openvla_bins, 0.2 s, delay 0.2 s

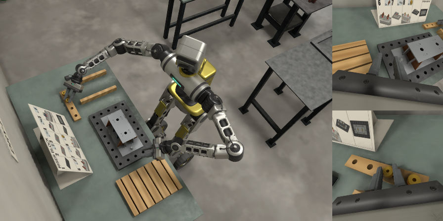R -619 -70 1875, -44 89 11, -88 -45 14, 25. L -122 230 1618, -86 27 44, -1 -87 50, 30. Base. Camera 1658, 12 -50 -86

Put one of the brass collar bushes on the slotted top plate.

130 121 115 128 128 128 0 128 128 128 128 128 128 69 128 128 128
